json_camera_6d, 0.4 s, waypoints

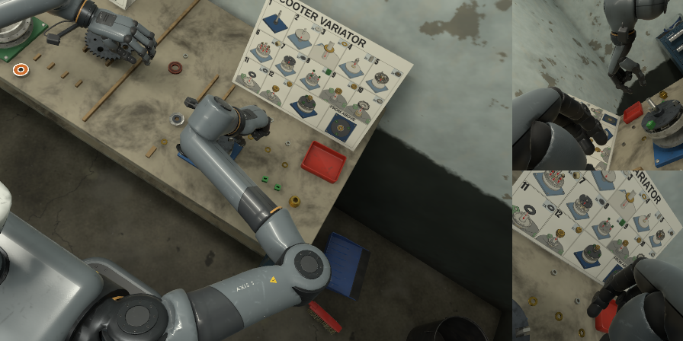R -16 -85 1077, 2 49 87, 75 -59 31, 15, tips 16 24 124, 25 68 125, 6 44 75, -13 40 66. L -289 -278 1072, 37 47 80, -89 -5 44, 31, tips 17 -23 123, 26 -70 124, 6 -71 125, -15 -71 121. Base. Camera 1106, 17 -38 -91
{"right": {"position": [-0.016, -0.085, 1.077], "rotation": [-0.663, -0.645, 0.379, 0.748, -0.585, 0.313], "gripper": 0.015, "thumb": [0.016, 0.024, 0.124], "index": [0.025, 0.068, 0.125], "middle": [0.006, 0.044, 0.075], "ring": [-0.013, 0.040, 0.066]}, "left": {"position": [-0.289, -0.278, 1.072], "rotation": [-0.249, 0.879, -0.407, -0.895, -0.047, 0.444], "gripper": 0.031, "thumb": [0.017, -0.023, 0.123], "index": [0.026, -0.070, 0.124], "middle": [0.006, -0.071, 0.125], "ring": [-0.015, -0.071, 0.121]}, "base": [0.000, 0.000, 0.000]}

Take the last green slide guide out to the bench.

{"right": {"position": [-0.094, -0.139, 1.081], "rotation": [-0.351, -0.789, 0.504, 0.936, -0.274, 0.223], "gripper": 0.015, "thumb": [0.017, 0.024, 0.124], "index": [0.025, 0.068, 0.125], "middle": [0.006, 0.044, 0.074], "ring": [-0.013, 0.040, 0.066]}, "left": {"position": [-0.289, -0.278, 1.073], "rotation": [-0.249, 0.878, -0.408, -0.895, -0.047, 0.444], "gripper": 0.031, "thumb": [0.017, -0.023, 0.124], "index": [0.026, -0.070, 0.124], "middle": [0.006, -0.070, 0.125], "ring": [-0.015, -0.071, 0.121]}, "base": [0.000, 0.000, 0.000]}
